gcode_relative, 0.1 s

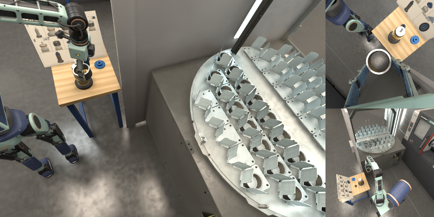R -60 -507 343, 9 12 -99, 84 -54 1, 77. Base. Camera -672 -470 1032, 34 -34 -88, -50 -85 14

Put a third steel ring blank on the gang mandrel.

G91 G1 X4.4 Y0.3 Z-0.2 A0.3 B-0.2 C0.0 S66.1
